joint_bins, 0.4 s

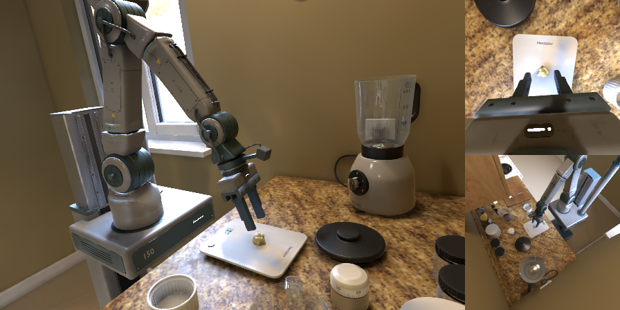R joints -12 7 -5 137 2 19 -3, 443 51 83, 29 4 -96, 14 -99 0, 47. Torso joints 549. Camera 769 -437 406, -58 77 -27, 81 57 -12

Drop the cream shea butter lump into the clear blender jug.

129 132 129 129 130 123 126 103 128
